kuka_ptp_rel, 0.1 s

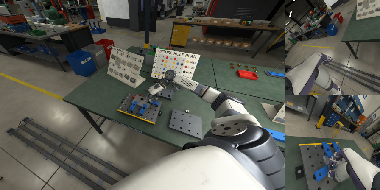R joints 32 60 -36 89 104 -73 -70, 498 -324 947, 1 9 -100, 18 98 9, 17, tips 16 31 124, 23 63 125, 6 63 125, -10 42 56, -22 42 51. L joints -9 75 46 119 80 -94 18, 412 464 1216, 0 0 -100, -100 0 0, 96, tips 15 12 123, 21 -106 124, 4 -106 125, -13 -107 122, -28 -104 102. Torso joints 785. Base. Head -28 47. Camera 121 -37 1497, 61 -32 -73, -47 -88 0

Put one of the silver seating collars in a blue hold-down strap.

R: PTP_REL {A1 -0.16, A2 -0.17, A3 -0.06, A4 -0.28, A5 -0.09, A6 0.13, A7 -0.29}
R: GRIP(2.0)
